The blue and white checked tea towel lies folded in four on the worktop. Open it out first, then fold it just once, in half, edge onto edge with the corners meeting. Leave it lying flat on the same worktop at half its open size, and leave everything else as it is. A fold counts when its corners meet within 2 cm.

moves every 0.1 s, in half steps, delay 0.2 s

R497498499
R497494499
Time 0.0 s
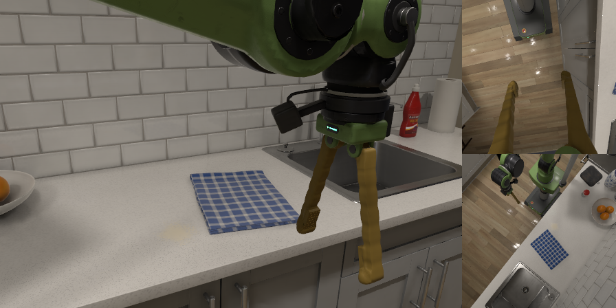C519 R533565346500600500457500590096e408466279

R497486499e539484521
R497474499e539470521
R497464499e540458523
R497456499e539454521
R499446498e536452520
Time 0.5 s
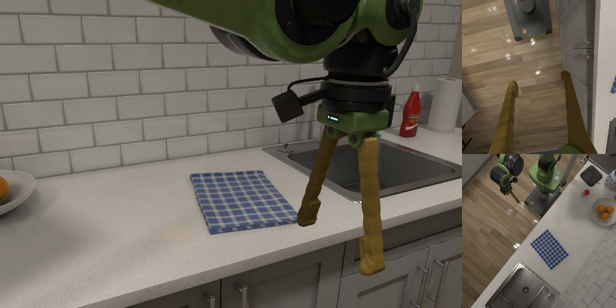C519 R532560346500600500457500590096e408461279

R499444498e536454520
R497452499e539454521
R497460499e539454521
R497458499e540454523
R497456499e539454521
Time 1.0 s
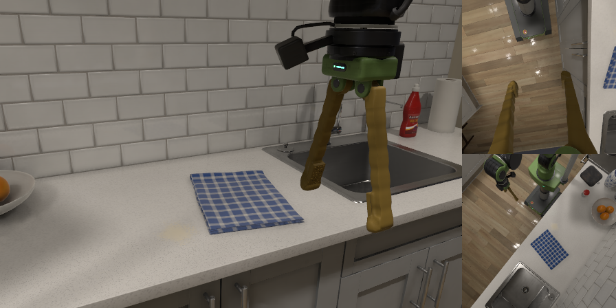C519 R533547346500600500457500590096e408450279

R496454497e539454521
R497458499e540454523
R497458499e542454522
R497456499e542454522
R496456497e542454522
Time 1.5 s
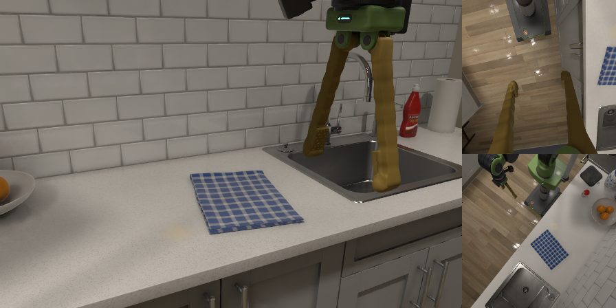C519 R533536346500600500457500590096e407438279

R497456499e543454524
R497458499e543454524
R497458499e543454524
R497456499e543454524
R497458499e544454523
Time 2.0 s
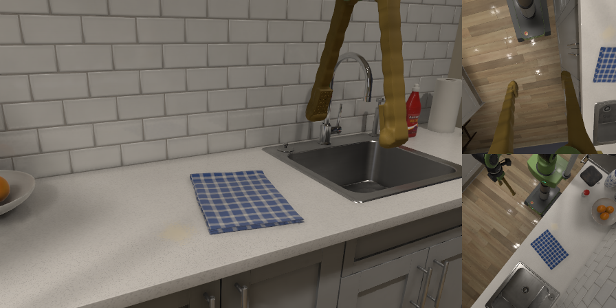C519 R532525346500600500457500590096e407427279

R499466498e545454525
R499476498e548460526
R497486499e545476525
hold
hold
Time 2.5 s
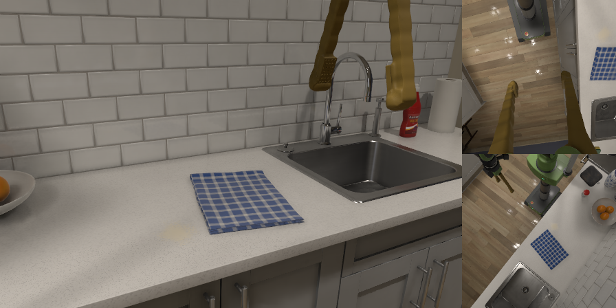C519 R533518346500600500457500590096e408418279

hold
hold
R495506513
R492518530500502500500
R488530554500504500500
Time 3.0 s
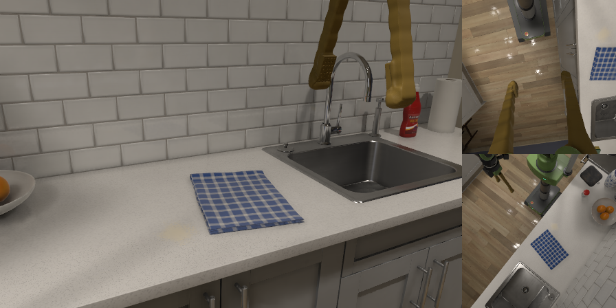C519 R532518347500600500457500590096e408418279

R485540570
R484546581500504500500
R484550586
R482552587503504501500
R480552587503506501500
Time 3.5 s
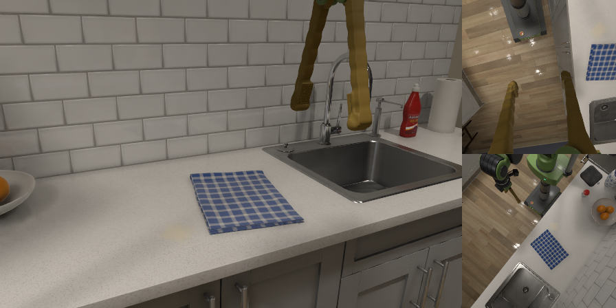C519 R529530366500600499460501592096e420417285

R482550587
R484550586502504499500
R482552587503506501500
R482552587
R484552587503504501500
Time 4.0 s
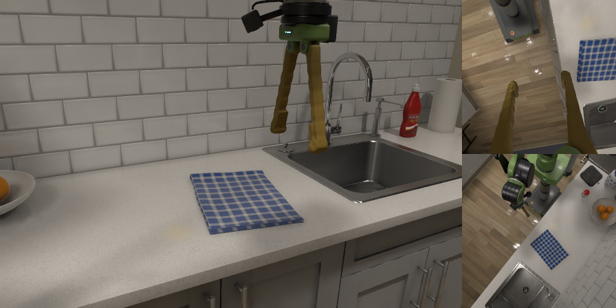C519 R525545390500600499464501593096e433418298

R484550586502506499500
R482550587
R483550588503504501500
R484550587501504502500
R484550586501504502500
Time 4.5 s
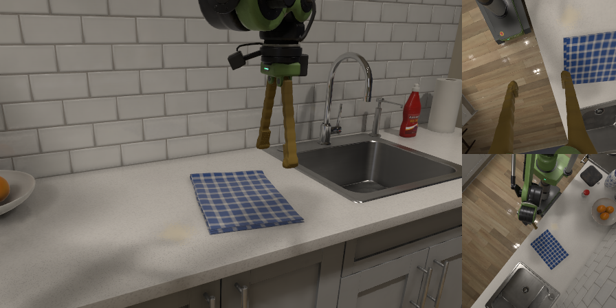C519 R521560414501600500468501595096e445423317

R482552587503506501500
R483550584502506499500
R482552587502504499500
R483552588503504501500
R484550586503504501500
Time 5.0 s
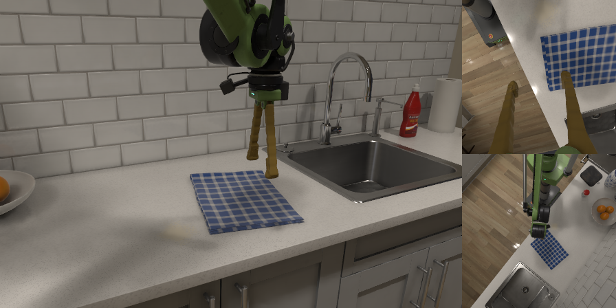C519 R517575438501600499472501596096e453433338

R483550584502504499500
R484552581500504500500
R486552573501504502500
R487550566
R487548562502500499500
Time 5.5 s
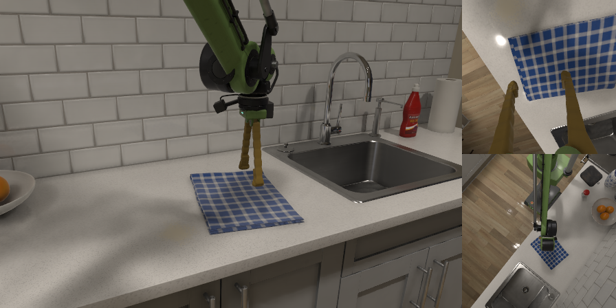C519 R514589460500600499476501597096e458446358

R488548557
R490546554
R490538545
R491528533
R494514516
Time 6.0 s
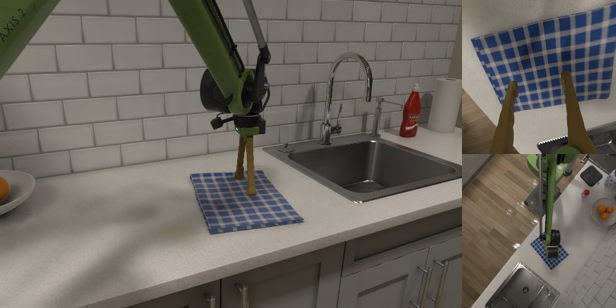C519 R511602476500600499476501597096e460459371

R497502504
hold
hold
hold
hold
R497496499
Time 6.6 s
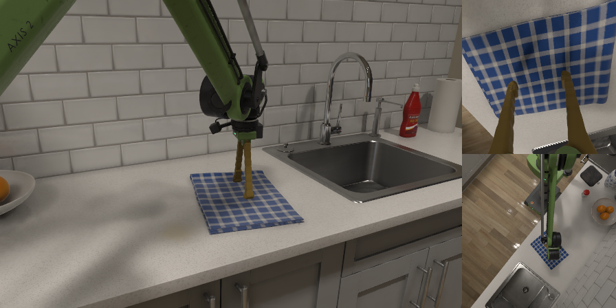C519 R511604478500600500476500597096e460461373

hold
R497496499
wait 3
R497502499
R497506499
R498508501
R500508500
R499508498
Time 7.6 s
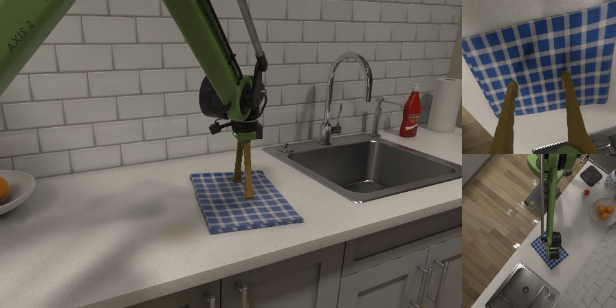C519 R511605478500600500476500597096e460461373

R497508499
R497508499
R497508499
R497508499
R497508499
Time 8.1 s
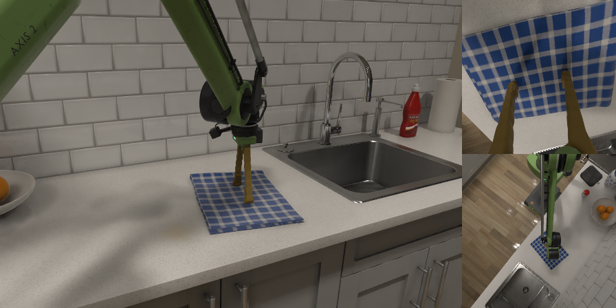C519 R511608478500600500476500597096e461463374

R498508501
R500508500
R499498498
hold
hold
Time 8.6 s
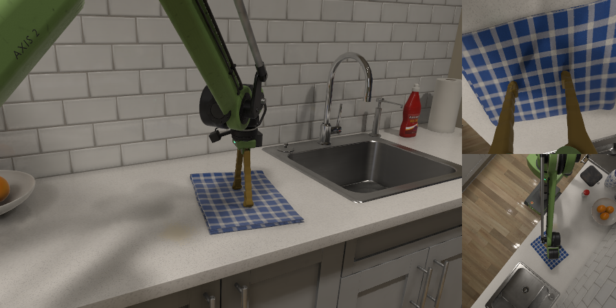C519 R511610478500600500476500597096e461463375

hold
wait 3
R500500500500496500500
R503500496500490500500
R505500493500480500500
R509500491500470500500
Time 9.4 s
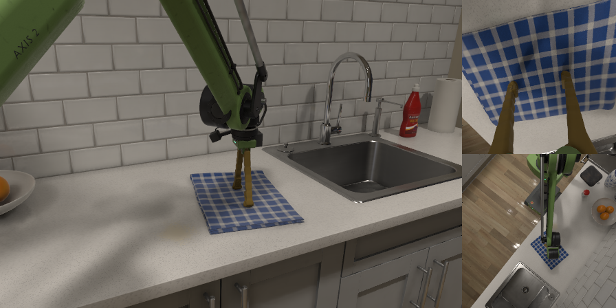C519 R511610478500600500474500597096e461463375

R511500490500464500500
R512500488500462500500
R512500488500462500500
R512500488500462500500
R514500489500460500500
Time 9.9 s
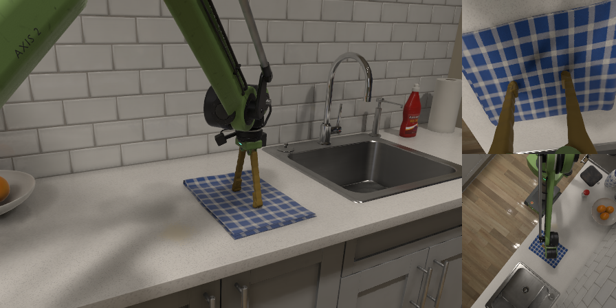C519 R514610475500600500448500585096e463463374

R514500489500460500500
R512500488500462500500
R510500489500462500500
R510500489500460500500
R513500489500460500500
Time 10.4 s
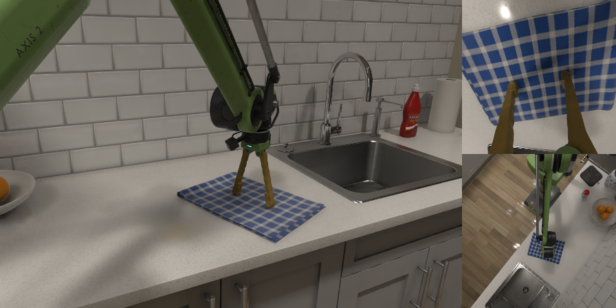C519 R518610472500600500421500561096e465462372

R513500489500462500500
R513500489500462500500
R510500489500462500500
R512500488500460500500
R510500489502460499500
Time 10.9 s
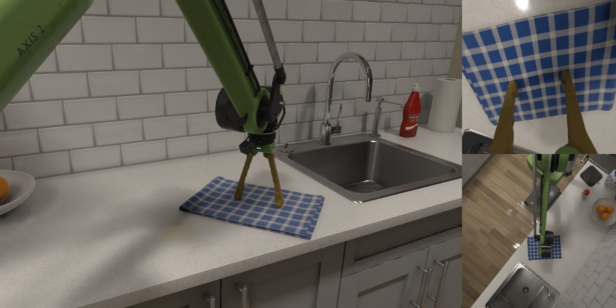C519 R522610469500600500405500530096e466462371

R511500490500462500500
R511500490500462500500
R511502490500460500500
R510500489500460500500
R511500490500462500500
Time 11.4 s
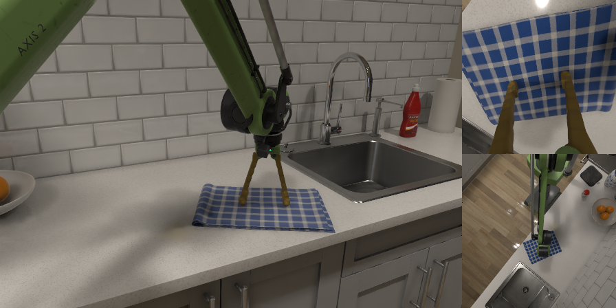C519 R525610467500600500400500495096e468461370

R511500490500464500500
R511500490500464500500
R507500492500470500500
R504502494500478500500
R501500497500486500500
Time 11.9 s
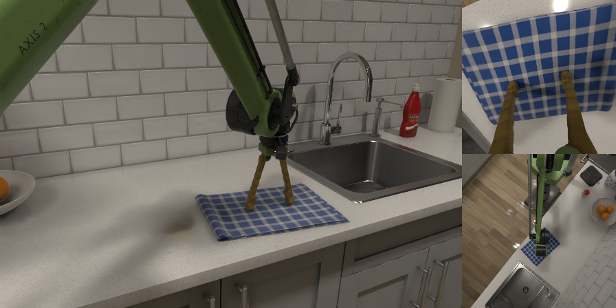C519 R529610464500600500409500460096e469461368

R500500500
hold
hold
R503486501
R507472505500500500492
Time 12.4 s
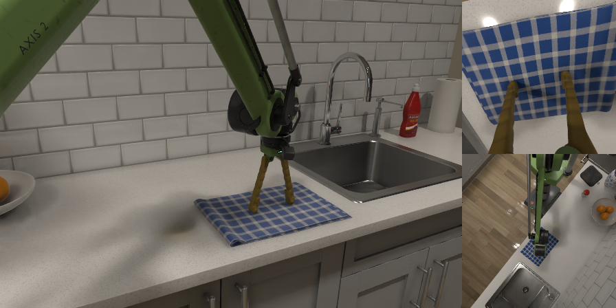C519 R529610464500600500411500454096e470461368

R520460515
R534454528500500500475
R552468544500502500500
R564486554499502498474
R565494555501502497500
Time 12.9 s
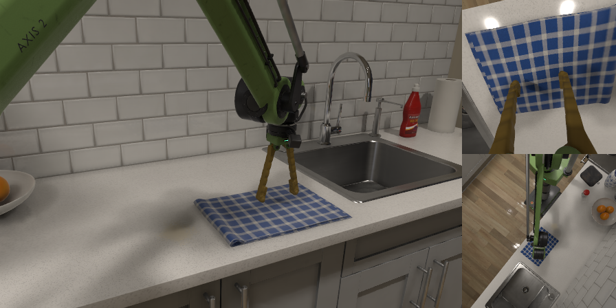C519 R535601468499600500411499454078e472462368

R556494551502502499485
R542492537502502499500
R531496527
R513496514
hold
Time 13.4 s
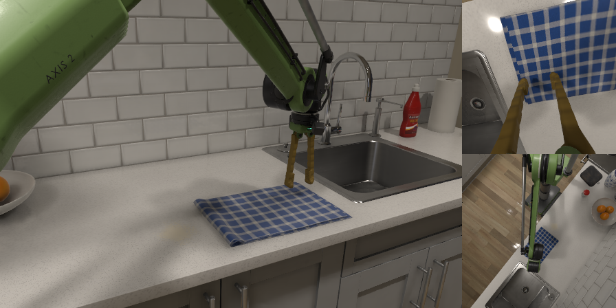C519 R550600481499600499410499456049e478474374

hold
R499498498
R500498496
R504504489500502500500
R509510478500504500500
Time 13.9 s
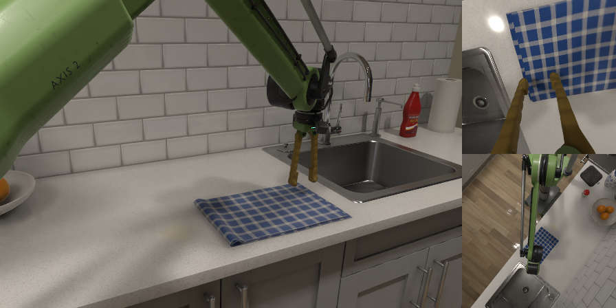C519 R552600482500600500410500456049e479474375

R517520467502504499500
R519524462502504499500
R512528474500504500500
R504526489
R499516498
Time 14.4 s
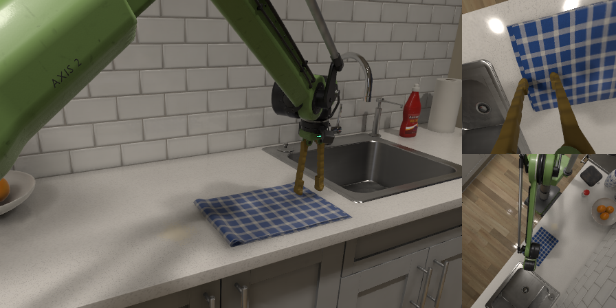C519 R555605475500600501409500459049e481474372

hold
hold
hold
hold
R499500498
hold
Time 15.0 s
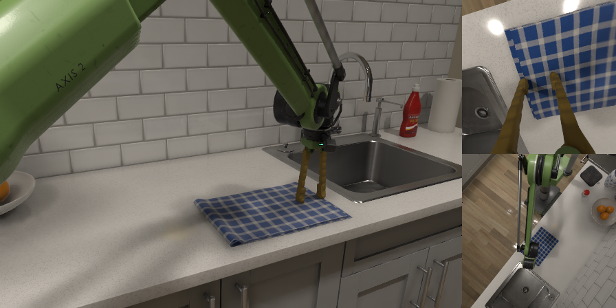C519 R556608474500600500409500460049e482475373

R497502499
R498502501500500500497
R498500501500500500508
R499502498
hold
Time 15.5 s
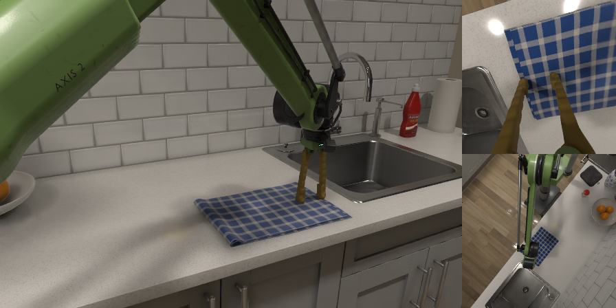C519 R556609474500600500409501460047e482475373

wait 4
R499502498500500500492
hold
R499502498498500501490
R498502501498500501490
R498502501500500500490
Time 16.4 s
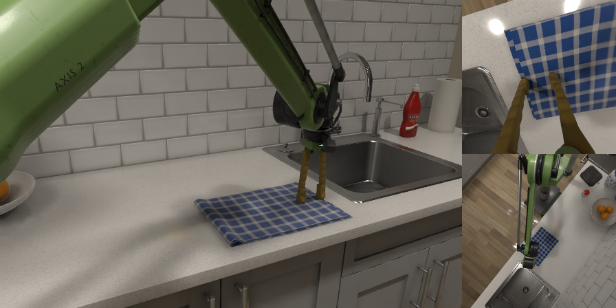C519 R556609474501600500409501459038e482475373

R497502499500500500490
R497502499500500500490
R498502501500500500490
R497502499498500501490
hold
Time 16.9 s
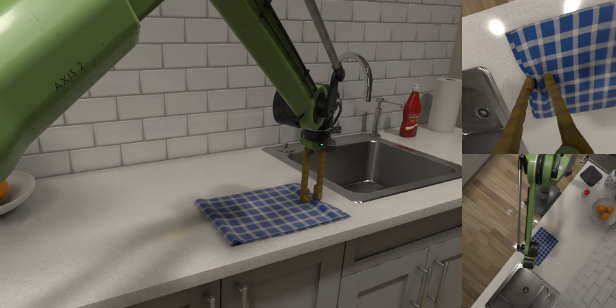C519 R556608474501600501409501459017e482475373

R497502499500500500494
R498502501501500502494
hold
R500504500500500500500
R499502498
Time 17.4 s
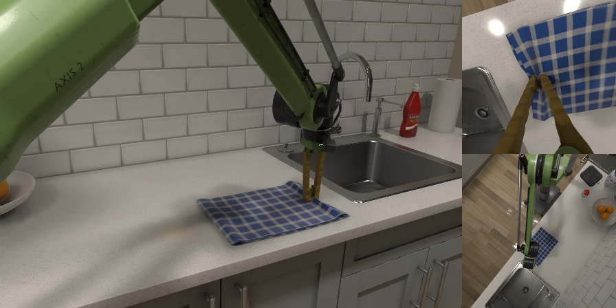C519 R556608474500600500409500459004e482475373

hold
hold
hold
R496486497
R491468495
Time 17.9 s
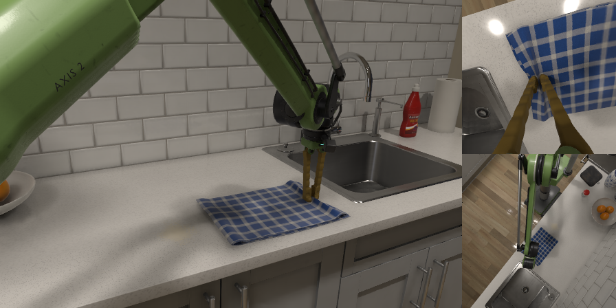C519 R556608474500600500409500459003e482475373

R486446494
R484434494
R486440494
R489456496
R495476498
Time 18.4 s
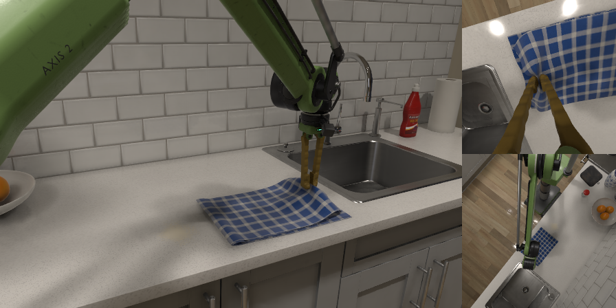C519 R553596472500600500409500459003e478466368

hold
R497496499
hold
hold
hold
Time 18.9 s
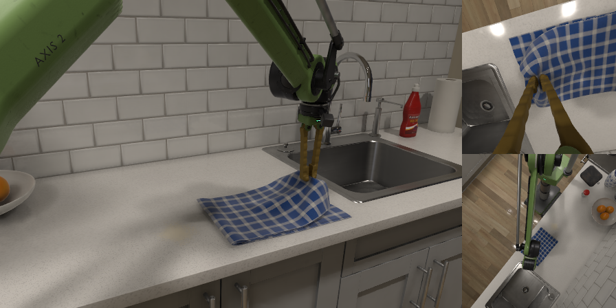C519 R552593472500600500409500459003e477465367

hold
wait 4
R488484494
R474468488501500497500
R457446481
R444432476503500496500
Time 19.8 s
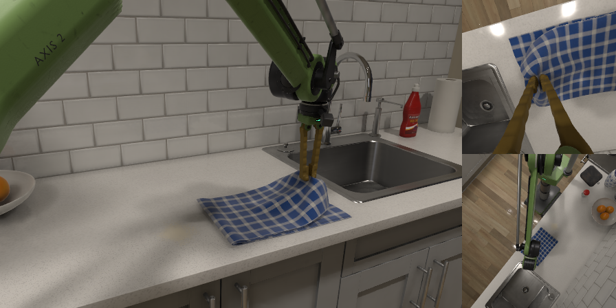C519 R551591471500600500409500459003e475462366

R438422472502500495500
R434418470502500495500
R432420470
R432422470501500497500
R429426468502500495500
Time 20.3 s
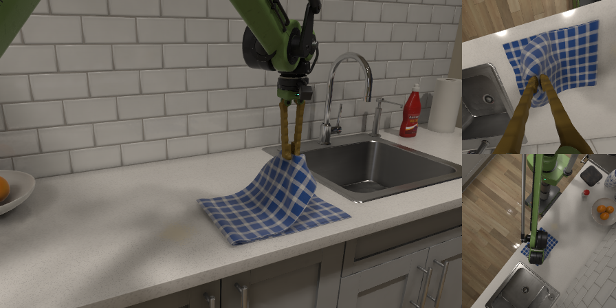C519 R536572464505600502409505460003e461444353

R423432464
R419440461499500498500
R415450461496500500500
R408460458493500499500
R406470457493500499500
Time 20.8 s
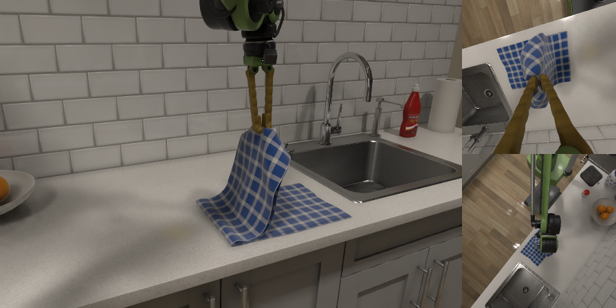C519 R515554455508600503409509460003e446430336

R403478456493500499500
R402484454492500502500
R400492455489500501500
R402500454487500500500
R401510452480498501500
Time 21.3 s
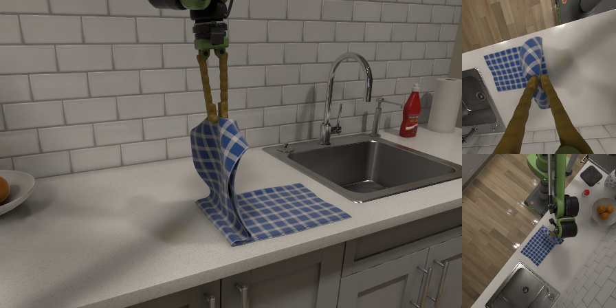C519 R490548443509600497409507459003e435424324

R402518454477498502500
R405526455475500503500
R406532457474500501500
R408540456476498501500
R411548458482498500500
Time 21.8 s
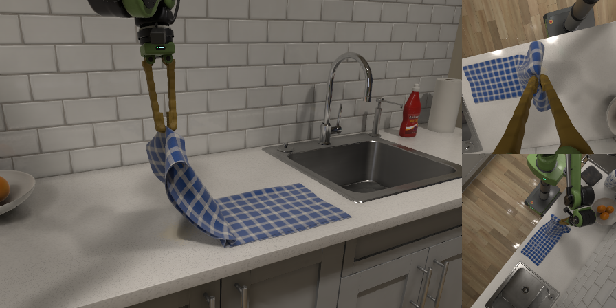C519 R464553431510597479409500458003e429423324

R417558462494500496500
R424564466504500494500
R429570468507498492500
R435574471509498491500
R448572479513498494500
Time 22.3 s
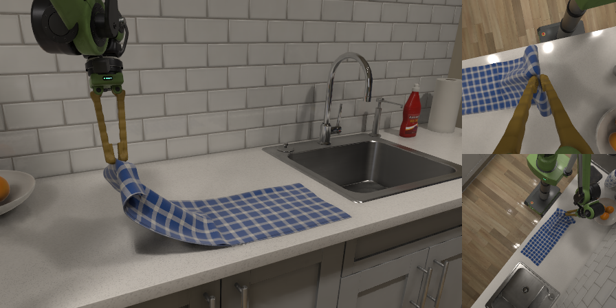C519 R442568421515595472410502456003e423425329

R458564482514498498500
R469556486517500498500
R473554491521500499500
R477556493524500499500
R479556493524500499500
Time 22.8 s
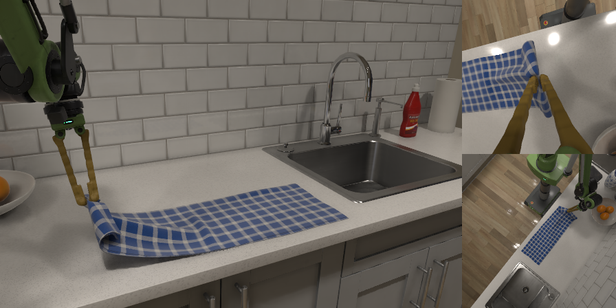C519 R431586416521597486411513456003e418426333

R480556496521500499500
R481554493521500499500
R484548494519500498500
R487536495513500500500
R490520498507500501500
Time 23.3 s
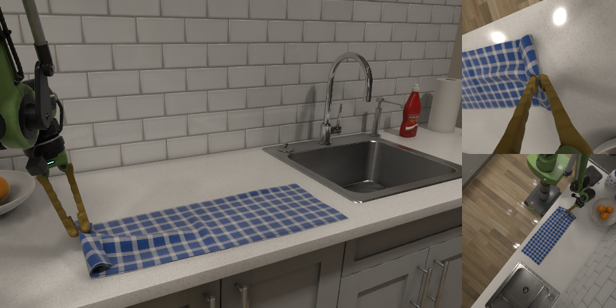C519 R426602414523597507412524460003e414430341

hold
hold
hold
hold
hold
